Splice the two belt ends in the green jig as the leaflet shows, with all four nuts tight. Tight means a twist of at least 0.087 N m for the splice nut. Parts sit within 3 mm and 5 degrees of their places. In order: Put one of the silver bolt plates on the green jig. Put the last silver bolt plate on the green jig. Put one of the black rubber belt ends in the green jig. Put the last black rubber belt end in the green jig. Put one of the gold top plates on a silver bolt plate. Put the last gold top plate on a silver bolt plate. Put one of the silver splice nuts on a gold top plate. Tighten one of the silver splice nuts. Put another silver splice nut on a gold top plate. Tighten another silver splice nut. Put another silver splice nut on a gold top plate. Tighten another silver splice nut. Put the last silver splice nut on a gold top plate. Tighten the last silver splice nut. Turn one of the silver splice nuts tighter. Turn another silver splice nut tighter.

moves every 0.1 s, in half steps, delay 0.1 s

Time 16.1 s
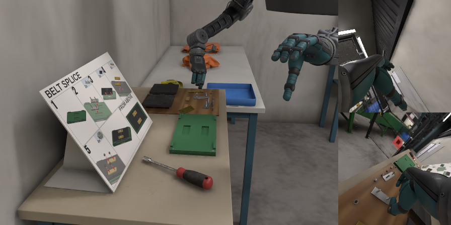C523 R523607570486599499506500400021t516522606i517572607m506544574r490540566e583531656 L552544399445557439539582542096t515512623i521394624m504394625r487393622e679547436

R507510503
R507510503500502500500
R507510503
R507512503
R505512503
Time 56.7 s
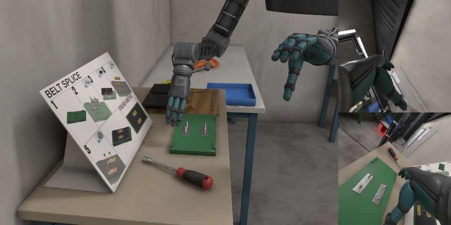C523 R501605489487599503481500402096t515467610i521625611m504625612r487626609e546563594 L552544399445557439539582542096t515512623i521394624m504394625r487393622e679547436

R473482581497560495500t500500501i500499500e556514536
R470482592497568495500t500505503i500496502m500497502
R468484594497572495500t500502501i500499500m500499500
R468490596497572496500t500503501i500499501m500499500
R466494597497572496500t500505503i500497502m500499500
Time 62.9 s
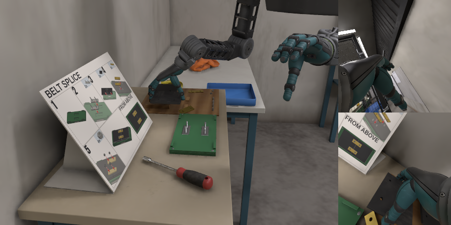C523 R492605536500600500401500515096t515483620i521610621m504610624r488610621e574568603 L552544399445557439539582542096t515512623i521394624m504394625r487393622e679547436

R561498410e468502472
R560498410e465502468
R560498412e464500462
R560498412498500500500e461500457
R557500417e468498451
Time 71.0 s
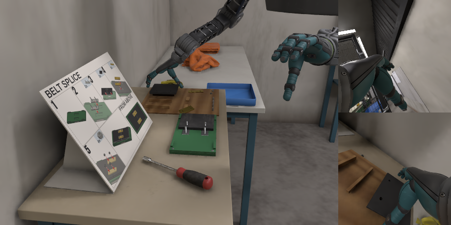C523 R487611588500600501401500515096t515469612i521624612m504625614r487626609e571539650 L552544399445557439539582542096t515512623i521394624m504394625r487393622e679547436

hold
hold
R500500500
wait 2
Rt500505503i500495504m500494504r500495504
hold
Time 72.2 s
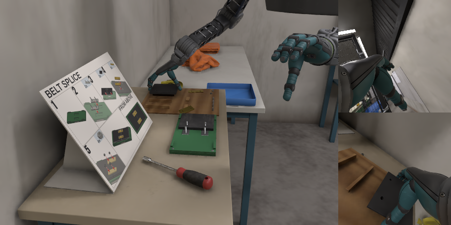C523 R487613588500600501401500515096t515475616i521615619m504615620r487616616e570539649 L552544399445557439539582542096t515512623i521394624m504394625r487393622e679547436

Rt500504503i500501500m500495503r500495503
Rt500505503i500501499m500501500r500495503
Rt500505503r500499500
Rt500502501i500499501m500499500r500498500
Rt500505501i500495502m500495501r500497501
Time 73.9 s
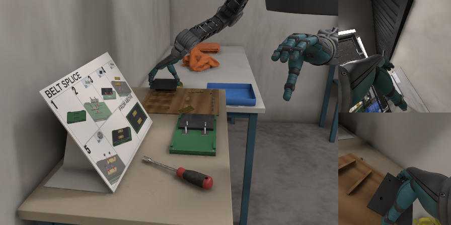C523 R487606588500600501401500515096t516483620i521611621m504611623r487611619e570537651 L552544399445557439539582542096t515512623i521394624m504394625r487393622e679547436

hold
R502498489500490500500
R505496474500478500500
R512494451500460500500e470476512
R517494433500446500500t497516503i500491503r501497501e454468515
R522494416500434500500e437462513
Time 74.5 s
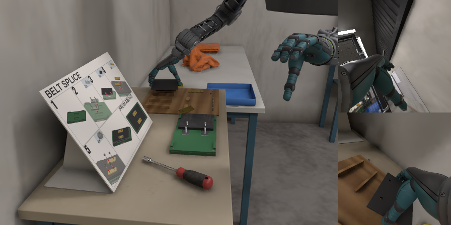C523 R488606584500600501400500505096t516483620i521611621m504611623r487611619e568535652 L552544399445557439539582542096t515512623i521394624m504394625r487393622e679547436

R523494410498428498500e425460505
R524492405498424498500e416458497
R524494405498422498500e412464487
R524494405498422498500e414474477
R522494408498424498500e422486467
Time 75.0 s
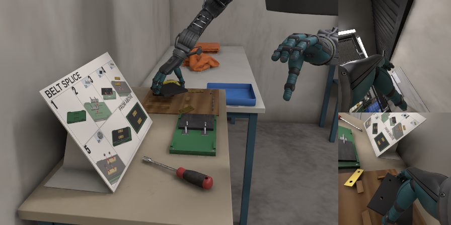C523 R494604560500600500418500442096t515484621i521612621m504611623r488611619e549526652 L552544399445557439539582542096t515512623i521394624m504394625r487393622e679547436

R520494408498424500500
R520496406498424498500
R521498404498422498500t499514503r500495502
R521498402498422498500
R521498402498422498500
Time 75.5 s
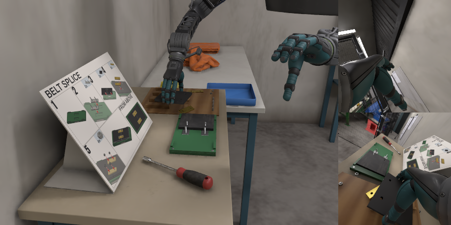C523 R500604536500600500471500404096t515484621i521612621m504611623r488611619e533528641 L552544399445557439539582542096t515512623i521394624m504394625r487393622e679547436

R521496400500422498500
R519496400500422498500
R519496400498422498500
R519498402498422500500
R519496402498422500500
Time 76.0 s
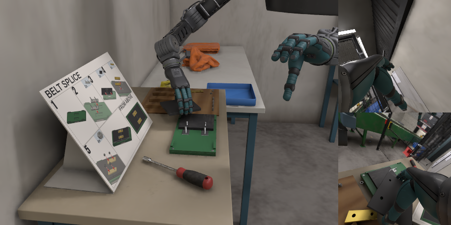C523 R505604511502600500538499407096t515484621i521612621m504611623r487611620e522540615 L552544399445557439539582542096t515512623i521394624m504394625r487393622e679547436

R519496402500422500500
R517496403500424500500
R517498403500426500500
R516500407500428500500
R512504420500438500500
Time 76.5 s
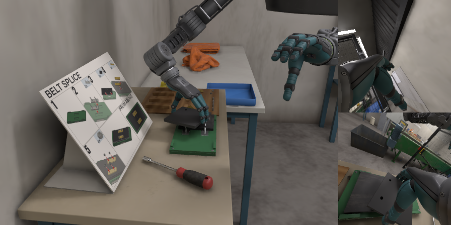C523 R510603489502600501584499446096t515484621i521612621m504611623r487611620e517541577 L552544399445557439539582542096t515512623i521394624m504394625r487393622e679547436

R510510439500454502500
R505514466500474502500
R503514485500488502500
R499510496500496500500t498515503i500492503m501492502r500494502
hold
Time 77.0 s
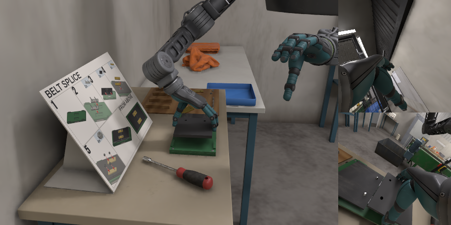C523 R514606473502600502599499485096t515484621i521612621m504611623r487611620e522535550 L552544399445557439539582542096t515512623i521394624m504394625r487393622e679547436

R498498498498500500500
R498498500
hold
hold
R500502500
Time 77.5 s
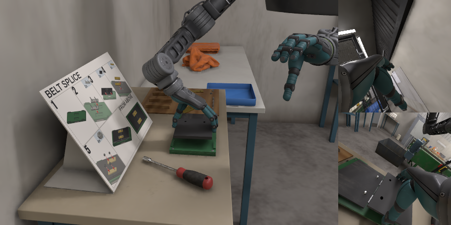C523 R514606473502600502599499486096t515484621i521612621m504611623r487611620e522535550 L552544399445557439539582542096t515512623i521394624m504394625r487393622e679547436

R500506502498500500500
R500508502496500501500
R500506500
R500504498
R500504498
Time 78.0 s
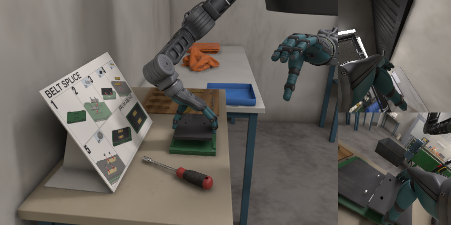C523 R514608473501600500599499486096t515484621i521612621m504611623r487611620e522535551 L552544399445557439539582542096t515512623i521394624m504394625r487393622e679547436

R500506500
R500508500
R500510500
R500510498
R500510500t497514503m500492501r501493502
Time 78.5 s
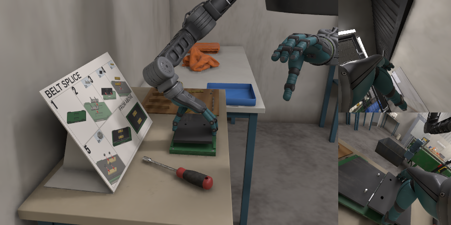C523 R514610473501600500599499486096t515484621i521612621m504611623r487611620e523535550 L552544399445557439539582542096t515512623i521394624m504394625r487393622e679547436

R500512500500500500500
R500510500
R500508498
R500506498
R500506500
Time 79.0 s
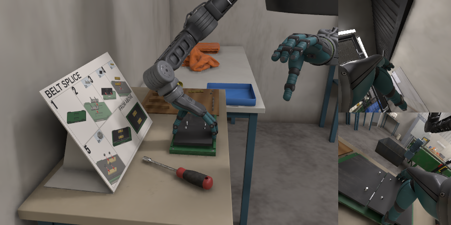C523 R514613473502600500599498486096t515484621i521612621m504611623r487611620e524535548 L552544399445557439539582542096t515512623i521394624m504394625r487393622e679547436

hold
hold
hold
Rt498511502i500494502m500495501r501495502
Rt499504501i500498501m500498500r500498501
Rt500499499i500501499m500501499r500501499
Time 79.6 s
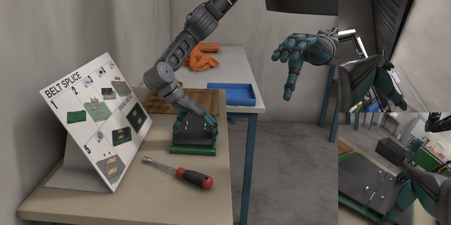C523 R514613473502600500599499486096t515484621i521612621m504611623r488611620e525536547 L552544399445557439539582542096t515512623i521394624m504394625r487393622e679547436

Rt500496498i500503498m500503498r500503498
Rt501495497i500504497m500504497r500504497
Rt501487492i500511491m500513490r500515489
Rt499489494i500509493m500511492r500511491
Rt496494495m500507494r500507494
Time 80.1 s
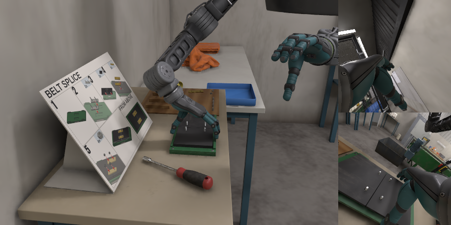C523 R514613473502600500599499486096t517473615i521621615m504621616r487622612e525536547 L552544399445557439539582542096t515512623i521394624m504394625r487393622e679547436

Rt499499498m500501499
hold
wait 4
R500498500
R500488500
R500474500
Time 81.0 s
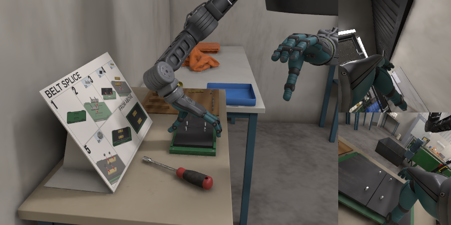C523 R514613473502600500599499486096t515470612i521624612m504625613r487625609e525536547 L552544399445557439539582542096t515512623i521394624m504394625r487393622e679547436

R500456500
R500446500
R500452502e477490519
R500466502
R500484502
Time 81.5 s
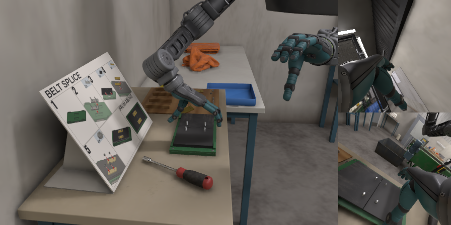C523 R514603473501600500599499486096t515470612i521624612m504625613r487625609e521535552 L552544399445557439539582542096t515512623i521394624m504394625r487393622e679547436

hold
hold
hold
Rt500500501i500499501m500499500
Rt500504504i498495505m500485503r500491504
Rt502509507i496489509m500444496r500455506
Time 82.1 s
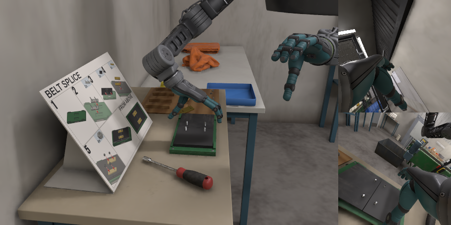C523 R514601473502600500599498486096t515470612i521624612m504624614r487625609e520534553 L552544399445557439539582542096t515512623i521394624m504394625r487393622e679547436

Rt502514509i495484510m501429476r501424483
Rt501514507i496486507m502442460r502431459
Rt501510504m502474469r500463454
Rt498505502m501493487r500490476
Rm501498494r501499493
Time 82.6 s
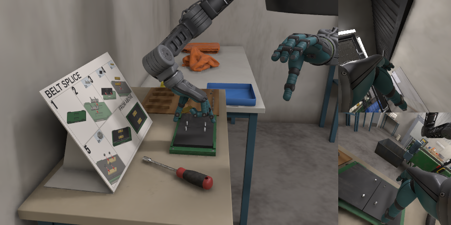C523 R514601473502600500599498486074t517487623i515606623m506545579r489541572e520534553 L552544399445557439539582542096t515512623i521394624m504394625r487393622e679547436

Rm500499495r501500496
R501500504t500516501i500488502m500499496
R500500510500502502500t500512502
R499502525500508502500t500512500i500488501
R498502539501514504500t500508496i500489492
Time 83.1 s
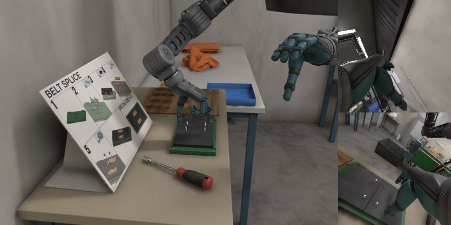C523 R514601474501600500599499485056t515499625i515596626m506544574r490541567e519534555 L552544399445557439539582542096t515512623i521394624m504394625r487393622e679547436

R497504554501518504500t500510489i500489488
R498504560501518506500t501512483i501489483
R499506564501520506500t501509486i501490489
R499504564501520506500t500509493i500494496
R497504564501522504500t499502500i500499500m500500499r500500499
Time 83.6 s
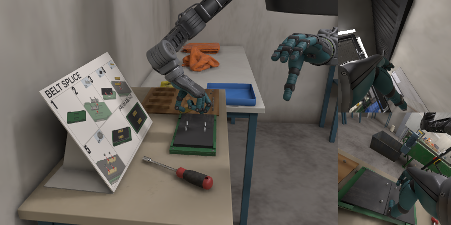C523 R513602488496600501595504469029t517516608i516576608m506544574r490541567e516539573 L552544399445557439539582542096t515512623i521394624m504394625r487393622e679547436

R497502564501522506500t500501499i501497499m500500501
R497502564501522506500t500501498i501496498m500499500
R497500564501520506500t500506497i501492497m500500498r500500498
R495502564503520505500t501503499i500499500m500500499r500499500
R496504562503520505500t500502500i500498500
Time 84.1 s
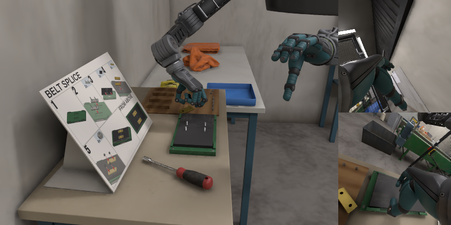C523 R511602504491600503587510452020t516521606i517569606m506543573r490541565e516540594 L552544399445557439539582542096t515512623i521394624m504394625r487393622e679547436

R496506562503522505500i499503501m500500502r500500501
R496510562503520505500m500500501
R496512562503520505500
R496514560503520504500
R495514558503520504500
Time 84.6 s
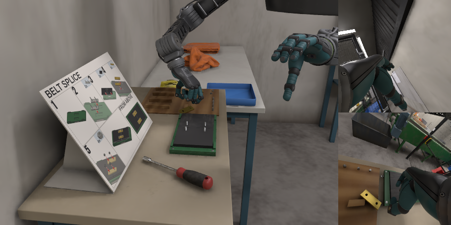C523 R509604520486599507576515437021t516522606i517572607m506543574r490540566e518537612 L552544399445557439539582542096t515512623i521394624m504394625r487393622e679547436

R495514554503518505500
R497512544503516504500
R498510531500512502500
R500506518500506502500
R500502508
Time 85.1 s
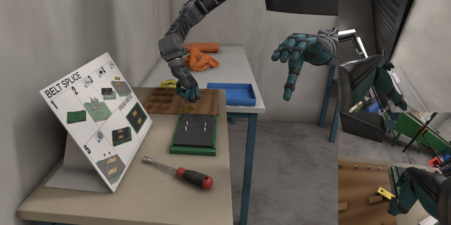C523 R508607531485598511567518428021t516522606i517572607m506543574r490540566e521533624 L552544399445557439539582542096t515512623i521394624m504394625r487393622e679547436

hold
hold
hold
R502510502
R505520503
R509532504502500500500
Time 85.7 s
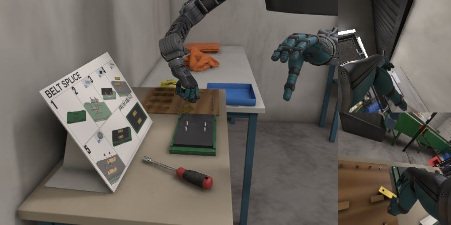C523 R508607532484598511567519428021t516522606i517572607m506543574r490540566e522533624 L552544399445557439539582542096t515512623i521394624m504394625r487393622e679547436

R509538504e501508494
R507540503
R502534502
R500524500
R500516500
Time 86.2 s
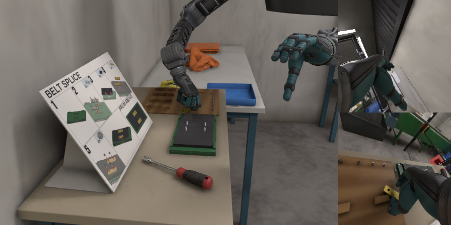C523 R510615533484598512567520428021t516522606i517572607m506543574r490540566e523535623 L552544399445557439539582542096t515512623i521394624m504394625r487393622e679547436

hold
hold
R500500500
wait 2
Rt501505500i500495500
hold
Ri501495500
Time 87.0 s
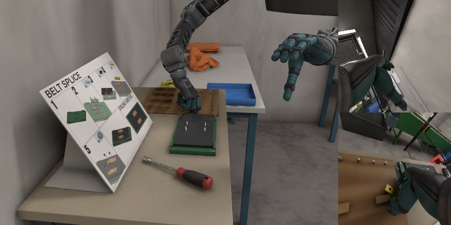C523 R510618533484598512567519428020t516523606i517571607m506543574r490540566e523536623 L552544399445557439539582542096t515512623i521394624m504394625r487393622e679547436

Ri501495500
Ri500495500
Rt500501500i500495500
Rt500503500i500495500
Rt500504500i500501500
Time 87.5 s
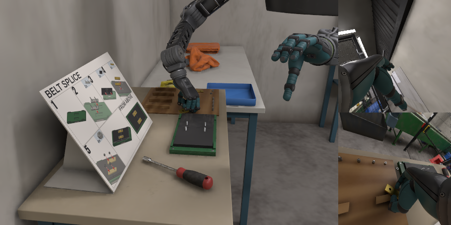C523 R510618533484598512567519428011t517527606i518563608m506543574r490540566e523536623 L552544399445557439539582542096t515512623i521394624m504394625r487393622e679547436

Rt500501499i500499499
Rt501503498i501496498m500500498r500500498
Rm500500497r500500497
Rt501503499i501496499m500500497
Rt500504499i500496499m500500497r500500497
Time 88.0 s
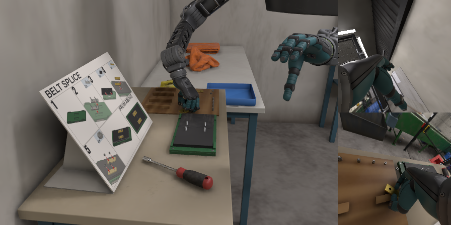C523 R510618533484598512567519428007t517530605i518561607m506543573r490540565e523536623 L552544399445557439539582542096t515512623i521394624m504394625r487393622e679547436

Rt500504499i500496499m500500497
R500498500t500505499i500496499m500500497r500500497
R500492500t501505499i501496499m500500497r500501498
R500482500t500502502i500499502m500500506r500500505
R500482500t500502502i500498503
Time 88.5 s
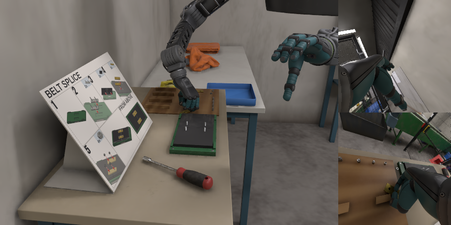C523 R510618533485598512567519428000t518536604i519554605m506543567r490541560e523536623 L552544399445557439539582542096t515512623i521394624m504394625r487393622e679547436

Rt499502502i500498502
R500498500500498498500t499503501i500497501
Rt500504501i500498500
R500500498500500500500t500504500
Rt501503498i501496498m500500499r500500499
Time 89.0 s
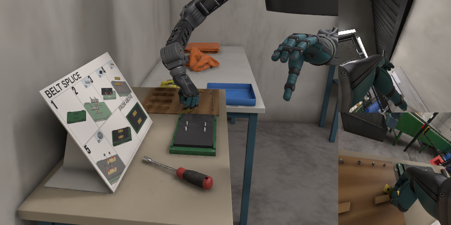C523 R510615533485598512567519429000t517540607i519552609m506543574r490540566e522535623 L552544399445557439539582542096t515512623i521394624m504394625r487393622e679547436

Rm500500497r500500497
Rt500502498m500500498
R500496500t500499500i500500499m500500498
R500492500t500491501i499510500m500500501r500500501
R500484500t499485501i498518500m500500502r500500503
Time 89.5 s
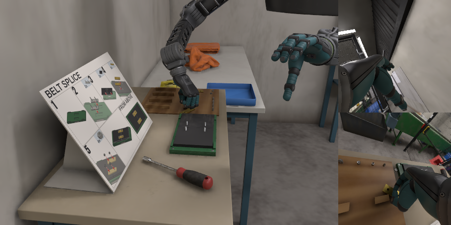C523 R510615533485598512567519428000t517540606i520551608m506543572r490541563e522535623 L552544399445557439539582542096t515512623i521394624m504394625r487393622e679547436

R500474500t499486499i497518500m500500503
R500468500t499489500
R498464500
R498470498497498496500t500497500i500502500
R494478493494496491500
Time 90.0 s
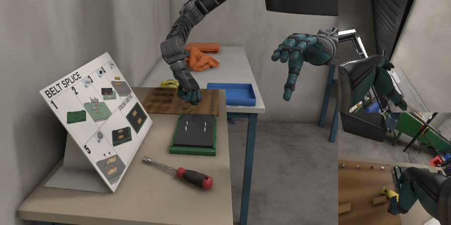C523 R510609533485598512567519428020t516522607i517571608m506543574r490541566e522532625 L552544399445557439539582542096t515512623i521394624m504394625r487393622e679547436

R491492487489494486500
R486504482484494483500
R487510484484494483500
R491512487489494486500
R496508493493496493500
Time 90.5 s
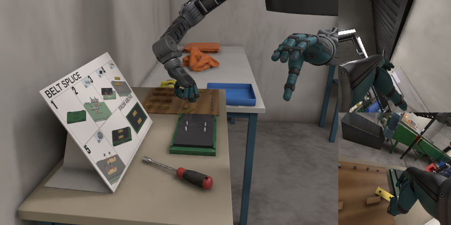C523 R508607529496600502572505430021t517522606i517572608m506543574r490541566e521534623 L552544399445557439539582542096t515512623i521394624m504394625r487393622e679547436

hold
R498500500500500500500
hold
hold
R502498502500510500500
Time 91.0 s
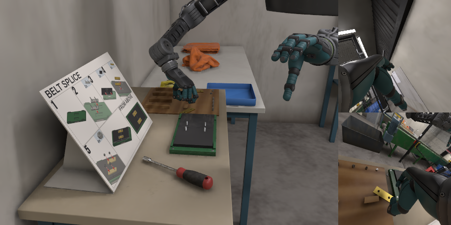C523 R507608528499600499573500432021t517522606i517572608m506543574r490541566e521535621 L552544399445557439539582542096t515512623i521394624m504394625r487393622e679547436

R502496502500522500500
R503494504500540500500
R505492503502556500500
R507490505502570500500
R505490503500576500500
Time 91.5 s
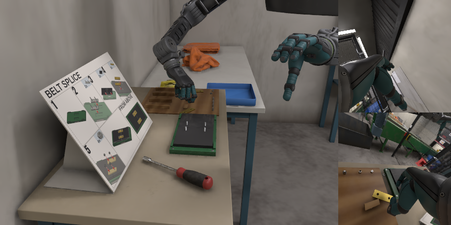C523 R508607529499600500554501416021t517522606i517572608m506543574r490541566e524533627 L552544399445557439539582542096t515512623i521394624m504394625r487393622e679547436

R505490503500578500500
R507488503500578500500
R506488501500578500500
R506492501500580500500
R504494499500580500500
